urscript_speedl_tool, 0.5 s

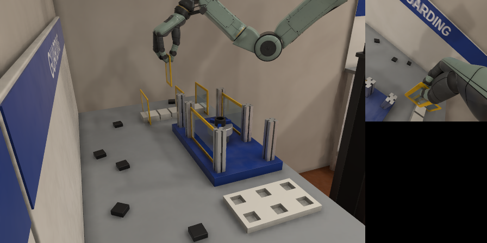R -65 226 1124, -2 100 1, -93 -1 -37, 0, tips 20 46 149, 27 65 150, 5 64 150, -16 62 146. Base. Camera 532, -1 41 91, 100 4 0

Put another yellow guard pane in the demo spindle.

speedl(in_tool([0.198, -0.031, 0.016, -0.02, -0.01, -0.09]), a=5)
rq_move(255)
set_thumb([0.000, 0.000, 0.000])
set_index([0.000, 0.000, 0.000])
set_middle([0.000, 0.000, 0.000])
set_ring([0.000, 0.000, 0.000])
set_base([0.000, 0.000, 0.000])
